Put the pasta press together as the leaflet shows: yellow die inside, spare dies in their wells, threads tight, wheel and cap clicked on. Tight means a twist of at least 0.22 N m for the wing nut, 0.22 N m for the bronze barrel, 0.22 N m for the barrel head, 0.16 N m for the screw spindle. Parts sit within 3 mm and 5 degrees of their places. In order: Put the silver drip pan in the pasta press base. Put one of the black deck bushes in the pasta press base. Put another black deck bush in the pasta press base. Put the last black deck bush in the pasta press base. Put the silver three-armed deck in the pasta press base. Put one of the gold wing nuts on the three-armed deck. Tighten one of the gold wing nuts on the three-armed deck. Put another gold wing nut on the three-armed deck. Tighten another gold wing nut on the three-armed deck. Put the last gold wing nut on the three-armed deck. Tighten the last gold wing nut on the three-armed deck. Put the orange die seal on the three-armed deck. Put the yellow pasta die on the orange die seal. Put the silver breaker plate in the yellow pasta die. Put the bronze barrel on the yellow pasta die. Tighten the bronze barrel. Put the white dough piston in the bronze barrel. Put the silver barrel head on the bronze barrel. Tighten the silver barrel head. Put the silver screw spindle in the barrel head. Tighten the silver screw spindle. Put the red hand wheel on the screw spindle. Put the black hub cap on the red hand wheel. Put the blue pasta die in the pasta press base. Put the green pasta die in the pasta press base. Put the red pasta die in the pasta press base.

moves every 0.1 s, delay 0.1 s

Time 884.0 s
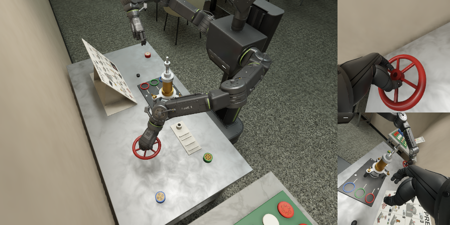C554 R463650483501600500539500408046t513510604i520568606m505568605r492534555l483533550e495625560 L475698350499600499562501578015t513480604i512443604m505462553r491464547l482465542e565638375

L511449520500509499500e516473499
L511450521501509500500e516475500
L511452524501510500500e516477500
L511453528501510500500
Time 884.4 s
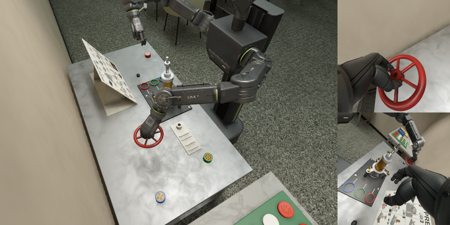C554 R463651483501600500539500408046t513510604i520568606m505568605r492534555l483533550e495625560 L478682356500600499569501572015t513480604i512443604m505462553r491464547l482465542e571629374

L511456533500511500500
L511459535500512500500
L511462538500513499500
L511463540501513499500t502469488
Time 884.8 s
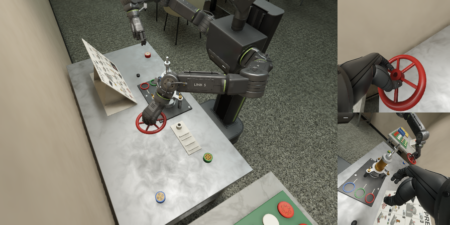C554 R463650483501600500539500408046t513510604i520568606m505568605r492534555l483533550e495625560 L482668365499600499577501564015t513480604i512443604m505462553r491464547l482465542e576623374

L511464541501514499500
L511464541501514500500
L512464541500514500500e507484506
L512465542500513500500e506483507
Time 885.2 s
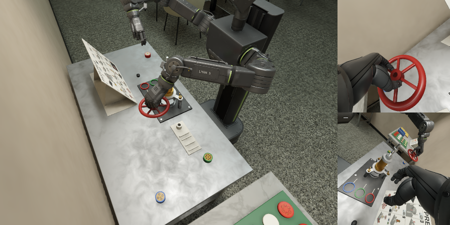C554 R463650483501600500539500408046t513510604i520568606m505568605r492534555l483533550e495625560 L485656379500600500586501550015t512480604i512443604m505462553r491464547l482465542e580617375

L512464541500513500500e505483509
L512464541501513500500
L511464541501514500500
L511465541501514500500e502483512
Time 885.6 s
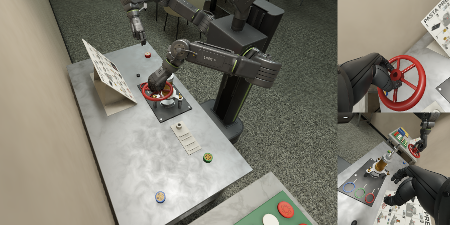C554 R463651483501600500539500408046t513510604i520568606m505568605r492534555l483533550e494625560 L489645392499600499593501538015t512480604i512443604m505462553r491464547l482465542e582612377

L511469543500514500500e503479515
L512474546500514500500e502480515
L512481549500514500500e500485513
L512487551501514499500e497489511
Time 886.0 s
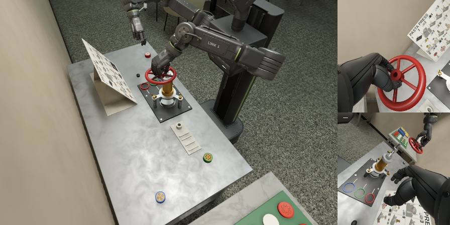C554 R463650483501600500539500408046t513510604i520568606m505568605r492534555l483533550e495625560 L491637403499600499597501525015t512480604i512443604m505462553r491464547l482465542e584607381

L511493552501513499500
L511496553501513500500
L510499553500513500500
L510500552500513500500
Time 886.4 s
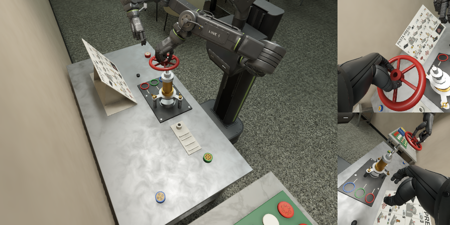C554 R463650483501600500539500408046t513510604i520568606m505568605r492534555l483533550e494625560 L495634419500600500599500511015t512480604i512443604m505462553r491464547l482465542e583603384

L509502547500512500500
L507504541501510500500
L506508528501507500500e493498506
L505511517e496499503
